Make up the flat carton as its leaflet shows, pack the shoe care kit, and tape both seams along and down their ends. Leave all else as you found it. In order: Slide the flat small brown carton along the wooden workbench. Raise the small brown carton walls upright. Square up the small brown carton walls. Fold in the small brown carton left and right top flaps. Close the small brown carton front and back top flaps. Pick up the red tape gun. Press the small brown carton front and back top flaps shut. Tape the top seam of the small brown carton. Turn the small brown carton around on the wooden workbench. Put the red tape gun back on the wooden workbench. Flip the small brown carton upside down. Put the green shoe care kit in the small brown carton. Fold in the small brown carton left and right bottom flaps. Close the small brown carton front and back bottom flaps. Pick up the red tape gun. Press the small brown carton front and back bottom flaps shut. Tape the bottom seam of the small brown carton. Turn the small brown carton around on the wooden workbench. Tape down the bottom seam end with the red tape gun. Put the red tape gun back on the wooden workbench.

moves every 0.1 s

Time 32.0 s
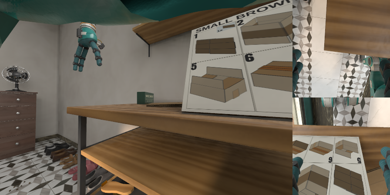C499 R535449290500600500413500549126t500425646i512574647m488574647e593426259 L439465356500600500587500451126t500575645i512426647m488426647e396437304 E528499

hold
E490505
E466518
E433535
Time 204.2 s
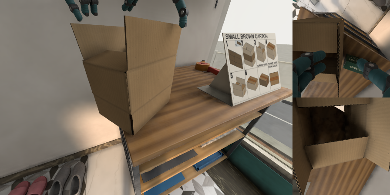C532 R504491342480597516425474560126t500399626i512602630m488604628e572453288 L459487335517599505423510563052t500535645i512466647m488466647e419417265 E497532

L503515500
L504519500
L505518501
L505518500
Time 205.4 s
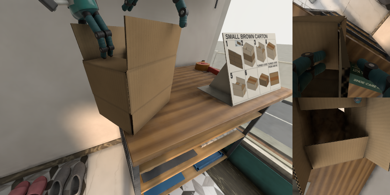C532 R504491343480597516425474560126t500399626i512602630m488604628e572453288 L464513336517599504423510563052t500535645i512467646m488466647e421427272 E497532

hold
Li500498501
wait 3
Lt500495500i500505500m500505500
hold
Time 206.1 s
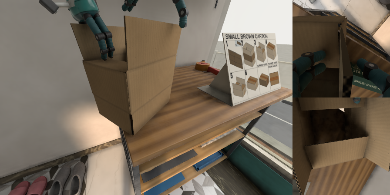C532 R504491343480597516425474560126t500399626i512602630m488604628e572453288 L464513335517598504423510563051t500534646i512467647m488467647e421427272 E497532

Lt500495500i500505500m500505500
L500501501t500495500i500505500m500505500
Lt500495500i500505500m500506500
Lt500495500i500505500m500506500
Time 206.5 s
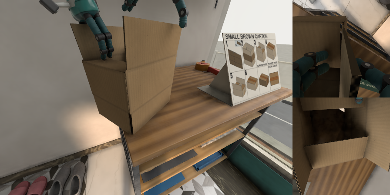C532 R504491342480597516425474560126t500399626i512602630m488604628e572453288 L464513336517598504423510563039t500528646i512471647m488473647e421427273 E497532

Lt500495500i500505500m500506500
L500501500500500500500t500495500i500506500m500506500
Lt500495500m500506500
Lt500495500i500506500m500506500
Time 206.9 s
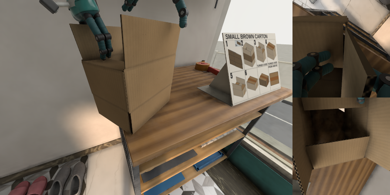C532 R504491343480597516425474560126t500399626i512602630m488604628e572453288 L464513335517598504423510563027t500522645i512475647m488480647e421427273 E497532

Lt500495500i500506500m500506500
Lt500495500i500506500m500506500
Lt500495500i500506500m500506500
Lt500495500i500506500m500506500
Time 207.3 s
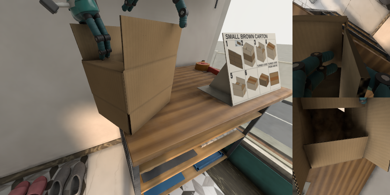C532 R504491342480597516425474560126t500399626i512602630m488604628e572453288 L464513335517598504423510563015t500515645i512481647m488487647e421427273 E497532

Lt500495500i500506500m500506500
Lt500495500i500506500m500506500
Lt500499500i500506500m500505500
Lt500501499i500507499
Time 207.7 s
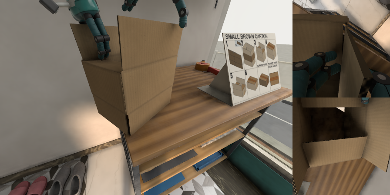C532 R504491343480597516425474560126t500399626i512602630m488604628e572453288 L464513336517598504423510563006t500512646i512485647m488493647e421427273 E497532

Li500507499m500501499
Li500507499
Li500506500
R503500499 L503501500i500505500
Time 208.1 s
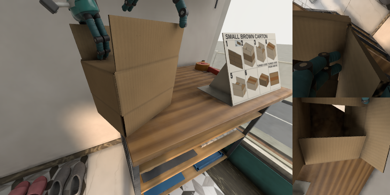C532 R504491343480597516425474560126t500399626i512602630m488604628e572453288 L464513335517598504423510563004t500514645i512492647m488494647e421427273 E497532

R508500496 L508500498t500490496i500507497m500508497
R512500494 L512500497t500480490i500513492m500516492
R514500493 L514500497t500473485i500518489m500522488
R515500493 L514499497t500480490i500511494m500518491
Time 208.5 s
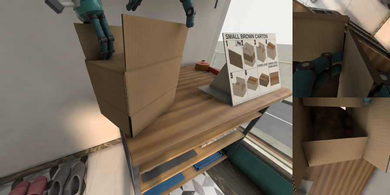C532 R508491340480597516425474561126t500399626i512602630m488604628e578453287 L469514334517599504423510564000t500511644i512496645m488496646e423426273 E497532

R514500493 L513500498t500484492i500509496m500515493
R513500494 L513500499
R513500494 L513501500m500515492
R513500494 L513500500
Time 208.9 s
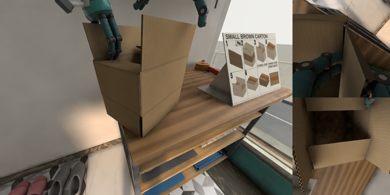C532 R514491337480597517425474560126t500399626i512602630m488604628e584454285 L474513334517598504423510564000t500511644i512496645m488496646e427426274 E497532

R514500493 L513500499
R511500494 L513500499
L513500499
L510501499
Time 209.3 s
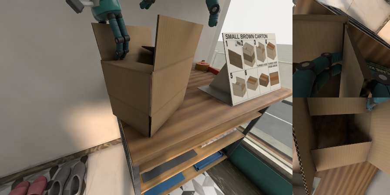C532 R518491335480597516425474560126t500399626i512602630m488604628e589454284 L480513333517599504423510563000t500511644i512496645m488496646e430426274 E497532

hold
L501500500
hold
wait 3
R500499500 L500499501
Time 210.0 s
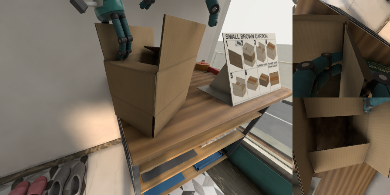C532 R518491335480597516425474560126t500399626i512602630m488604628e589454284 L481514333517598504423510563000t500511644i512496645m488496646e431426275 E497532

hold
hold
hold
R502500495502500502500t500505504i500495502m500493504
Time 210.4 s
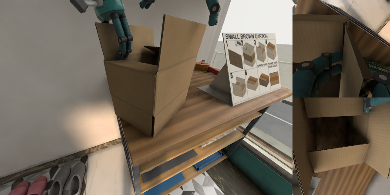C532 R518491335480596517425474560126t500399626i512602630m488603628e589454284 L481513333517598504423510563000t500511644i512496645m488496646e431426275 E497532

R503500490503500504500
R504499487504501505500t500505505
R505499487504501505500t500504504i500497501m500495503
R505499487504500505500t500504503i500495502m500494503 Li500508496m500516492
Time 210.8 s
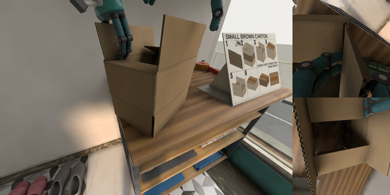C532 R520490330473594523427465559126t500405632i512595633m488595633e597456280 L481513333517598504423510563000t500511644i512496645m488496646e431427275 E497532

R505500488503500505500t500506504i500495503m500495503e520500490
R505499488503500505500t500505504i500495503m500495503
R505498488504500505500t500503503i500495504m500495504
R505497488504500505500t500503503i500495504m500495504 Lt500482491i500510496m500517491
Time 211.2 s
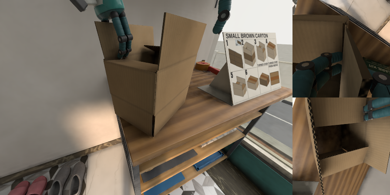C532 R522489324466590529430456557126t500410636i512589637m488588637e605456276 L481513333517598504423510563000t500511644i512496645m488496646e431426275 E497532

R505499487503500505500t500504503i500495503m500495503 Lt500484491i500508496m500516491
R505500487504500505500t500506504i500495504m500495504 Lt500484492
R505500488504501505500t500506503i500495503m500495503
R505499488504500505500t500505503i500496503m500496503
